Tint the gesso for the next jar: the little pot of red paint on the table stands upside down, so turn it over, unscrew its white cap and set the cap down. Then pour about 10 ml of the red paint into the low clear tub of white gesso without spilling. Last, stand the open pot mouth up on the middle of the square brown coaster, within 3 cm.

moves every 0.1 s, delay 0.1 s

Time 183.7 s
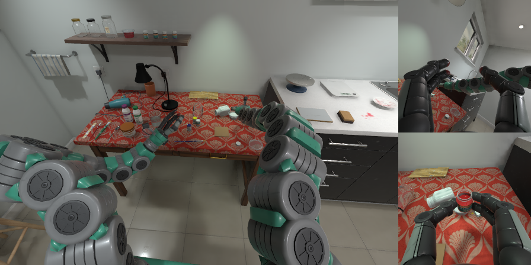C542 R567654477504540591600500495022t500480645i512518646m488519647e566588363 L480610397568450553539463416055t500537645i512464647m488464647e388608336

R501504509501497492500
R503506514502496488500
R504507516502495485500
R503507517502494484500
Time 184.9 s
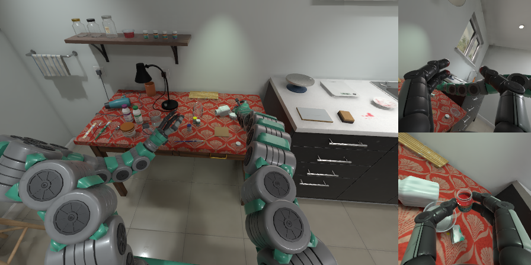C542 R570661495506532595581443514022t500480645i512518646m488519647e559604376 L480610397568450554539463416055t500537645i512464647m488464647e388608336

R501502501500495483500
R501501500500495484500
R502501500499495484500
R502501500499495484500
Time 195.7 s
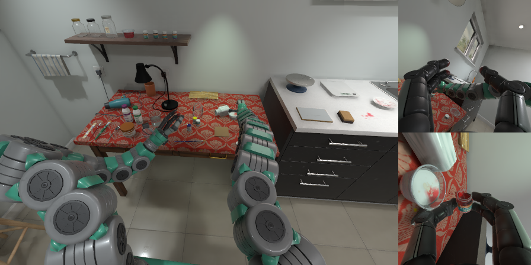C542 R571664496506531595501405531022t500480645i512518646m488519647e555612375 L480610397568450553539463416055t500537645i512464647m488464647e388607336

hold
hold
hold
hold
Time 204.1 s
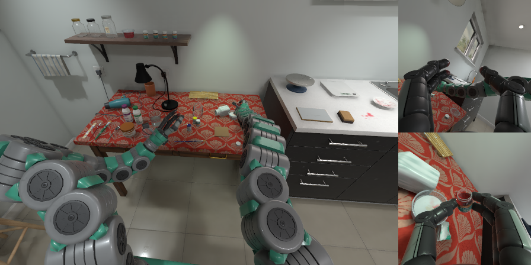C542 R570663495506531595563425520022t500480645i512518646m488519647e558608376 L480610397568450553539463416055t500537645i512464647m488464647e388607336

R499498500501505517500
R498498501501505517500
R498498501501505517500
R498498498500505518500
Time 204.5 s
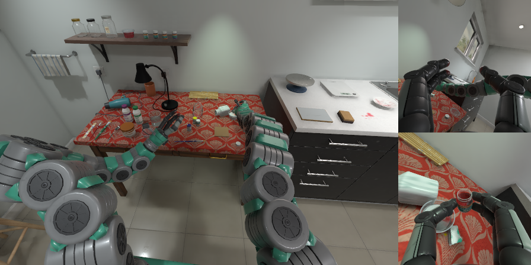C542 R570662496506531595581443513022t500480645i512518646m488519647e559606377 L480610397568450553539463416055t500537645i512464647m488464647e388607336

R494499491499505518500
R488500482497504516500
R484500472494502515500
R480497466493501515500e507472479
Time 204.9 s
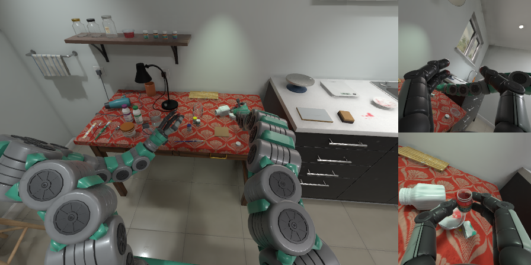C542 R567662490505534594593465508022t500480645i512518646m488519647e560601375 L480610397568450553539463416055t500537645i512464647m488464647e388607336

R477501462492500514500 L500500499
R476502463492500513500
R475508465493500511500 L500500500
R475509469495500509500
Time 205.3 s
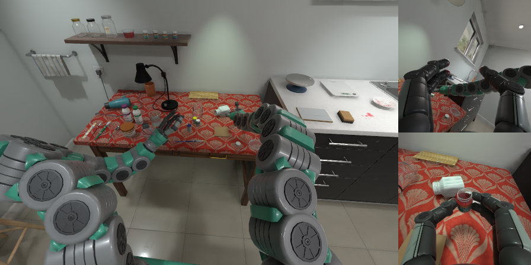C542 R557662475498543590599485509022t500480645i512518646m488519647e563591366 L480610397568450553539463416055t500537645i512464647m488464647e388607336

R473515470496500506500
R473516473497499505500
R473518473497499504500
R476515476497499504500
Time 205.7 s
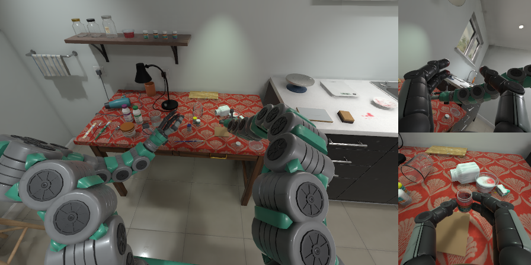C542 R546669463494547588599495509022t500480645i512518646m488519647e563589361 L480610397568450553539463416055t500537646i512464647m488464647e388607336

R479513480
R486510487499500502500
R493505494499500501500
R497502498
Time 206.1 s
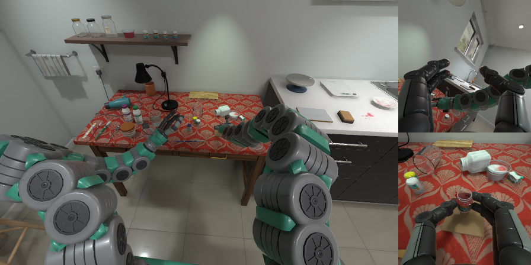C542 R538673455493549587600499509022t500480645i512518646m488519647e561590359 L480610397568450553539463416055t500537645i512464647m488464647e388607336

hold
hold
hold
hold
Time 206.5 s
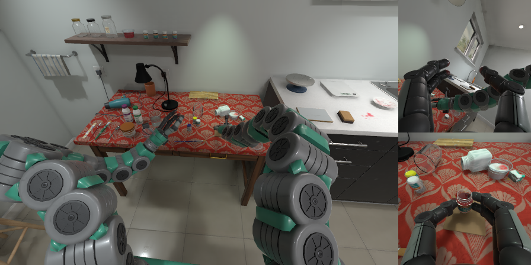C542 R538674455493550587600499509022t500480645i512518646m488519647e561590359 L480610397568450553539463416055t500537645i512464647m488464647e388607336

hold
hold
hold
hold
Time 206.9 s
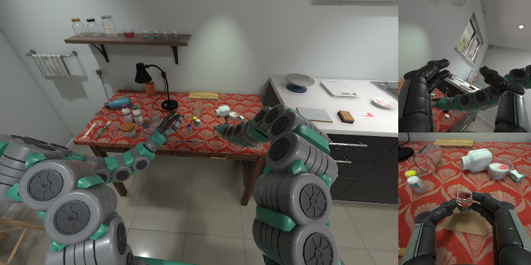C542 R538674455492550587600499509022t500480645i512518646m488519647e561590359 L480610397568450553539463416055t500537645i512464647m488464647e388607336

hold
R501505499
R502510498
R502512498
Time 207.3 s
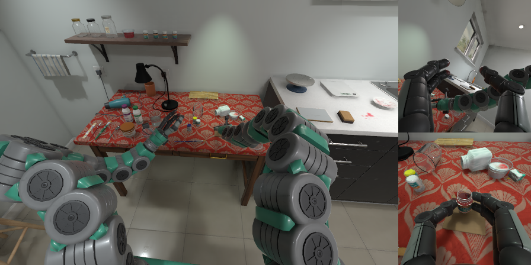C542 R538675455493550586600499509022t500480645i512518646m488519647e561590359 L480610397568450553539463416055t500537645i512464647m488464647e388607336

R502510499
R501508500
R501506500
R500504500
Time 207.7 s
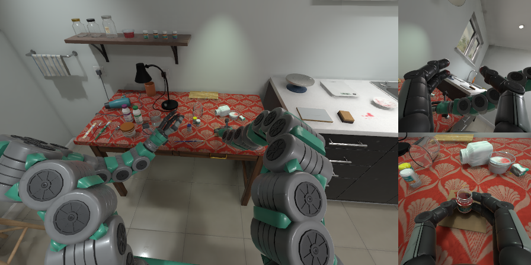C542 R539679455492550586600499510022t500480645i512518646m488519647e561594359 L480610397568450553539463416055t500537645i512464647m488464647e388607336

R500501500
hold
hold
hold
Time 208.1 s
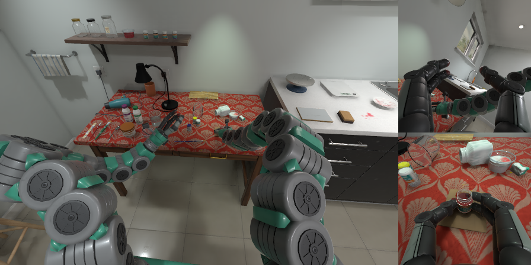C542 R539680455493550587600499509021t500480645i512518646m488519647e561595360 L480610397568450553539463416055t500537645i512464647m488464647e388607336

hold
hold
hold
R500502500
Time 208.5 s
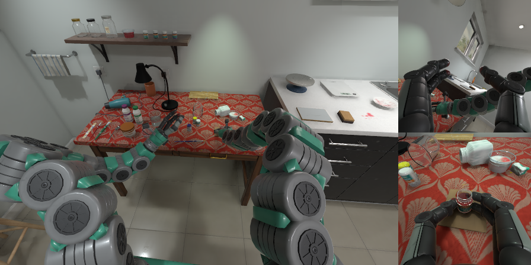C542 R539680455493550587600499509021t500480645i512518646m488519647e561595360 L480610397568450553539463416055t500537645i512464647m488464647e388607336

hold
hold
hold
hold
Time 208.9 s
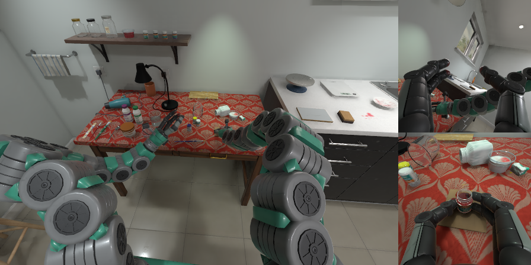C542 R539680455493549587600498509021t500480645i512518646m488519647e561595360 L480610397568450553539463416055t500537645i512464647m488464647e388607336

hold
hold
hold
Rt500515494i500489496m500488496
